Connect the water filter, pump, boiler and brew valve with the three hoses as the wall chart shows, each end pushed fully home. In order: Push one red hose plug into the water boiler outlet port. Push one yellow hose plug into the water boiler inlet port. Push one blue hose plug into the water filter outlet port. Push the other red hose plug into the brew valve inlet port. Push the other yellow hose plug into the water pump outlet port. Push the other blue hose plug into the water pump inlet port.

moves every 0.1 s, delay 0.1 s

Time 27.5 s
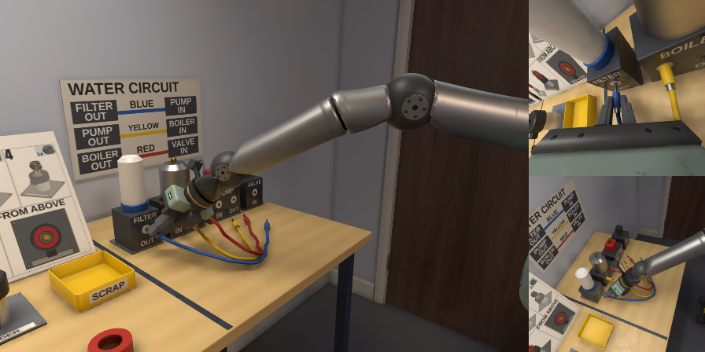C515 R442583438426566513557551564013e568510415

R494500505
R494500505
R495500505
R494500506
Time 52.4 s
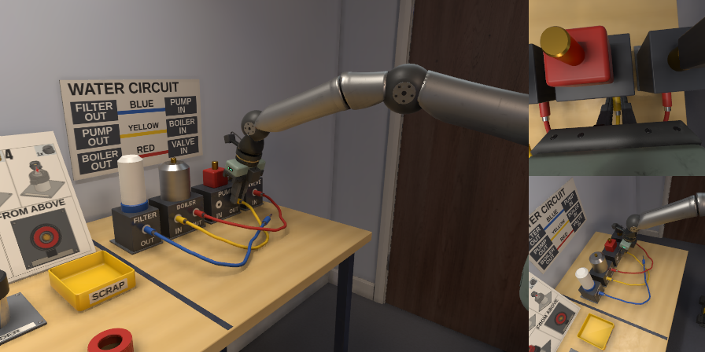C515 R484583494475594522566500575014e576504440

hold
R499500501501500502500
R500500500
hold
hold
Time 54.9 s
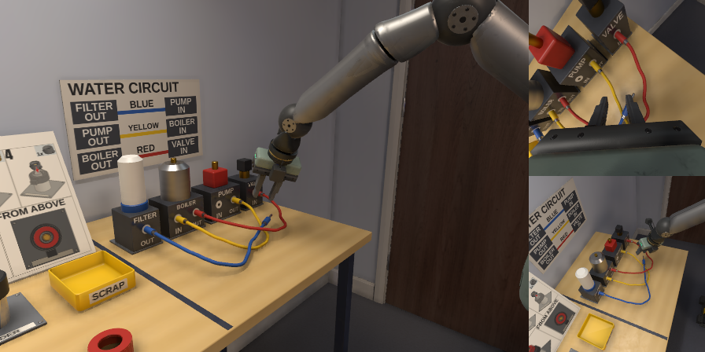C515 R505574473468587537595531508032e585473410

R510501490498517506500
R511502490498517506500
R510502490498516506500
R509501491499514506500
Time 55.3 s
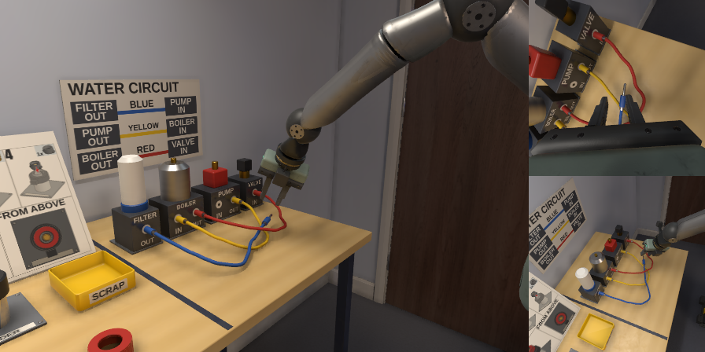C515 R509574469470586542590540483032e585472400

R507501492499512505500
R505501494499508503500
R503501497499505501500
R502501499500503501500
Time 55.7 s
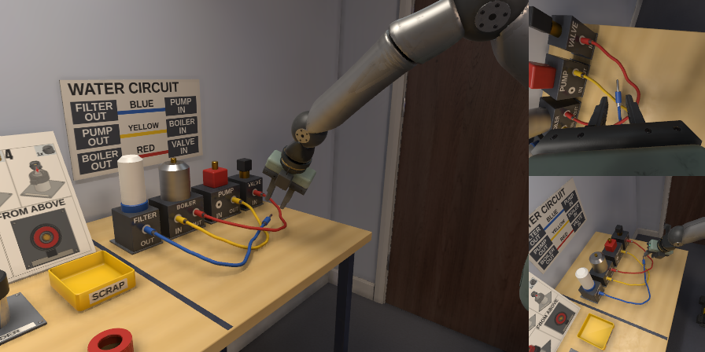C515 R511575467471585544586543473032e585473394

hold
R500500499
hold
hold
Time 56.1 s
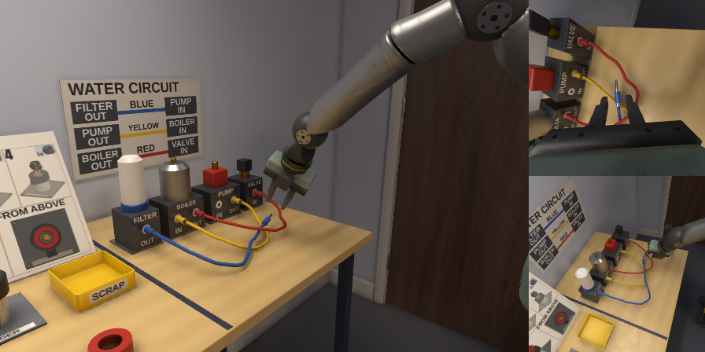C515 R511575467471585545585544472032e585473393

hold
R494512502502501499496
R489523504504502498500
R487528504503502498500
R489524505502501500500
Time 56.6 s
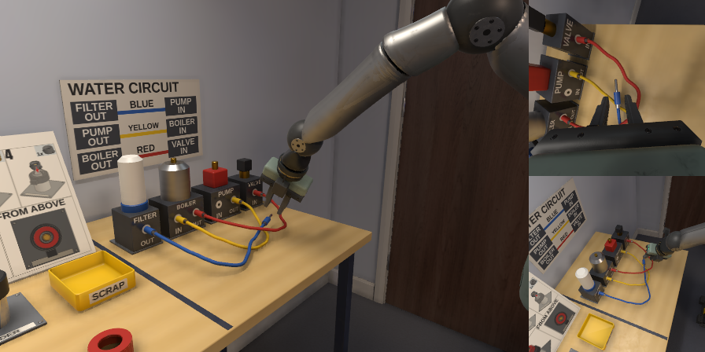C515 R507583468474584549586543472028e579482391

R492518504
R495511502
R498506501
R499504500
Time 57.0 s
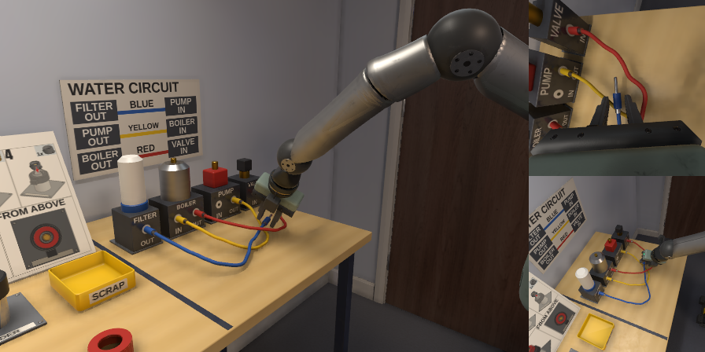C515 R505588469474583549585544472028e576488392

hold
hold
R500500500500500500472
hold
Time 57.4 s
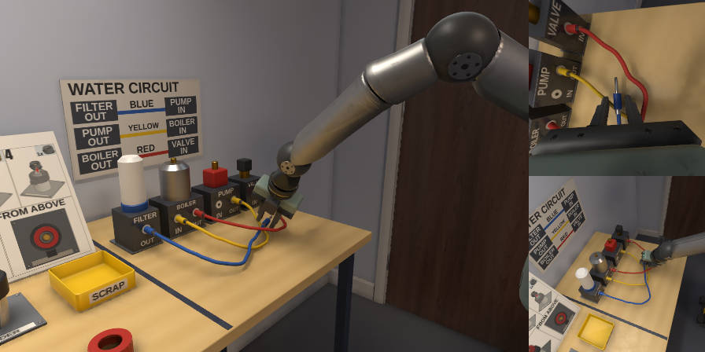C515 R505589469474583549585544472016e576488392

hold
hold
R500499500
R498492500500496498500
R496484501500491497500
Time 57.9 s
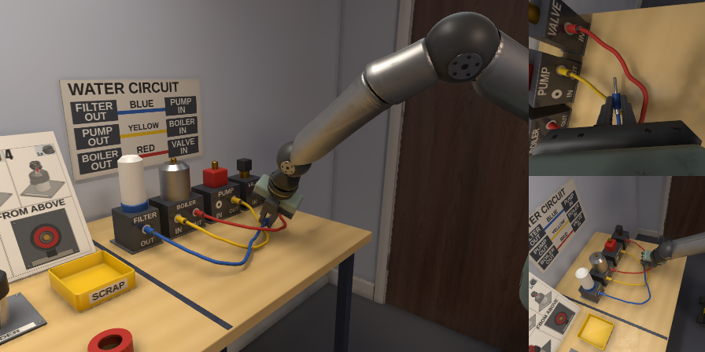C515 R505589469474583549586543473014e576487393

R493483502500487497500
R492486502501485496500
R492491501501484496500
R494495500500483496500
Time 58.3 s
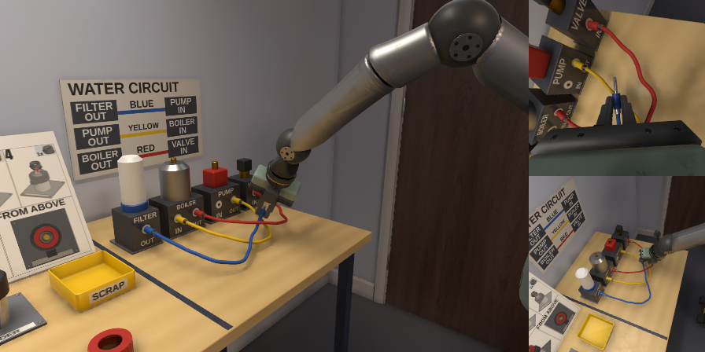C515 R501582470468584543592538495014e579480400

R494497501500483496500
R493498500500483495500
R493499500500483495500
R493500500500483496500
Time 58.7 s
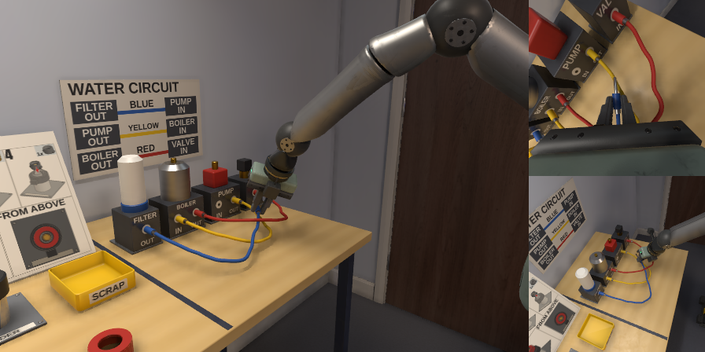C515 R498581470464587535593531519014e582477411

R493500500500482496500
R494500500500483495500
R494500500500483495500
R493500499500483496500
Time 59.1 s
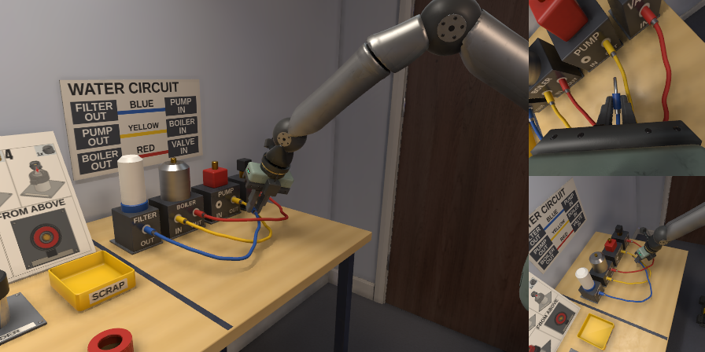C515 R495581470462589526587524544014e584477421

R492502501500483496500
R490504502500483495500
R489505503500483496500
R489505504500484496500
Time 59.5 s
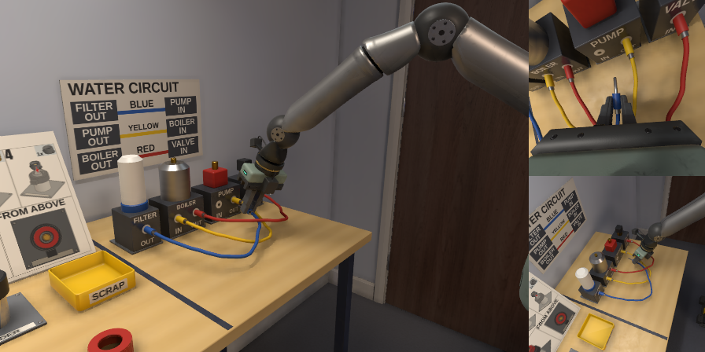C515 R492582470463591517576519562014e584481431

R488504508500488497500
R486504510500493498500
R488502510
R491501507
